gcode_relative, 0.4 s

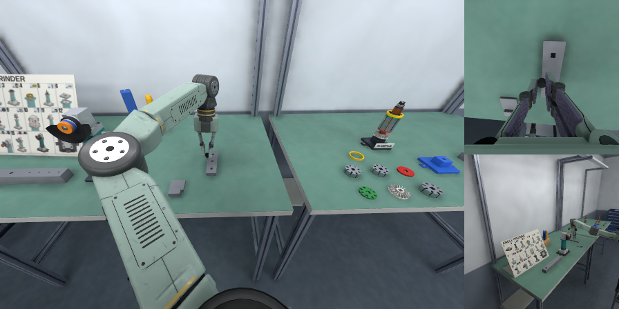R 754 191 65, -18 3 -98, 21 -98 -7, 13. Base. Head 9 39. Camera 241 12 481, 77 12 -63, 15 -99 0

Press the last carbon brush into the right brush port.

G91 G1 X-13.0 Y74.7 Z6.1 A17.0 B-2.8 C9.7 S0.1
